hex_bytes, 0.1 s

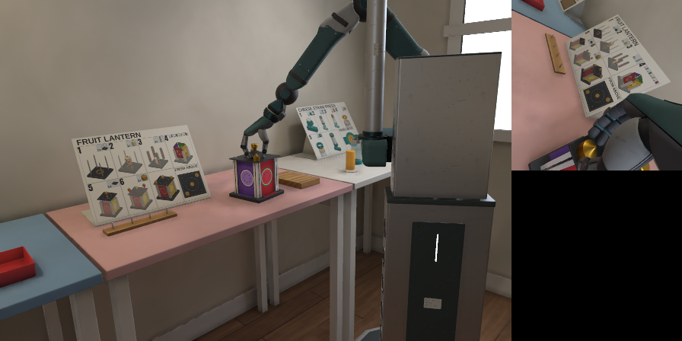R -11 268 1317, 1 100 3, -98 0 20, 29, tips 15 25 124, 21 69 126, 4 69 125. Base. Camera 437, -1 24 97, 100 4 0

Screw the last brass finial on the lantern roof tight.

7FB8058017D273E6E6B34800800800800800800800800800800800800
